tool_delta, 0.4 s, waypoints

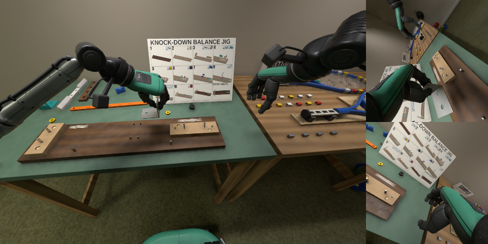R 232 249 328, 0 100 0, -8 0 100, 52, tips 15 13 124, 21 80 125, 4 80 125, -12 81 122, -28 83 110. L -83 286 357, 4 94 33, -99 8 -11, 0, tips 15 -40 124, 23 -52 125, 6 -53 124, -10 -42 56, -22 -42 51. Base. Head -5 38. Camera 433, 1 72 70, 100 -1 0

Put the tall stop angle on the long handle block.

R421513520500500500501t500500500i500500500m500500500r500500500l500500500 L526348508500500501501t502480492i497512495m499509496r500500500l501501500 B500500500
